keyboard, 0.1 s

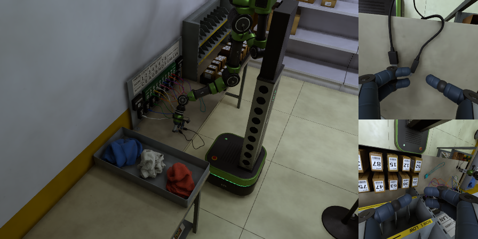R 416 1123 2191, -31 88 -35, -21 -43 -88, 22, tips 0 -20 130, 12 18 131, -12 19 130. L 6 1461 1516, 1 100 3, -48 3 -88, 27, tips 0 22 130, 12 -22 131, -12 -22 131. Base. Camera 1490, 1 67 74, 100 -1 0

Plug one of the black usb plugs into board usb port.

R> x1 L> r1
